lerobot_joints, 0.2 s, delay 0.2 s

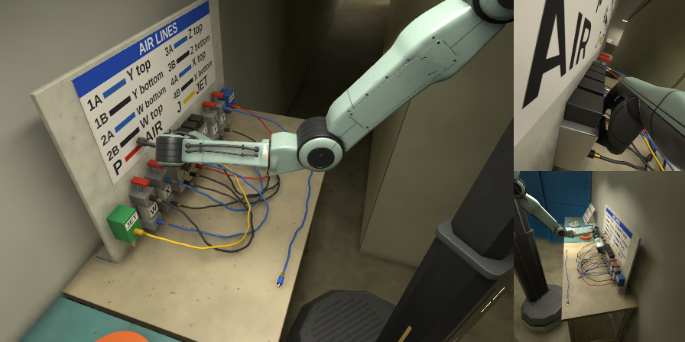R joints -58 30 61 -51 -94 115, 554 404 110, 36 2 -93, 55 -81 19, 1, tips 18 42 129, 24 71 132, 8 55 76, -14 52 67. Torso joints 794. Base. Camera -246 604 762, 66 -36 -66, -48 -88 0
{"j1.pos": -57.6, "j2.pos": 30.1, "j3.pos": 60.9, "j4.pos": -50.9, "j5.pos": -94.4, "j6.pos": 115.2, "grip.pos": 1, "thumb_x.pos": 18.5, "thumb_y.pos": 42.5, "thumb_z.pos": 128.7, "index_x.pos": 24.3, "index_y.pos": 70.5, "index_z.pos": 132.4, "middle_x.pos": 7.9, "middle_y.pos": 54.5, "middle_z.pos": 75.7, "ring_x.pos": -13.5, "ring_y.pos": 51.6, "ring_z.pos": 67.0, "t1.pos": 794.0, "forward.pos": 0.0, "left.pos": 0.0, "turn_left.pos": 0.0}

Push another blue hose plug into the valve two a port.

{"j1.pos": -57.6, "j2.pos": 30.2, "j3.pos": 60.7, "j4.pos": -50.9, "j5.pos": -94.4, "j6.pos": 115.2, "grip.pos": 10, "thumb_x.pos": 20.5, "thumb_y.pos": 35.3, "thumb_z.pos": 128.5, "index_x.pos": 23.5, "index_y.pos": 80.4, "index_z.pos": 129.8, "middle_x.pos": 7.9, "middle_y.pos": 53.5, "middle_z.pos": 82.7, "ring_x.pos": -13.5, "ring_y.pos": 48.6, "ring_z.pos": 74.0, "t1.pos": 794.0, "forward.pos": -0.2, "left.pos": 0.0, "turn_left.pos": 0.0}
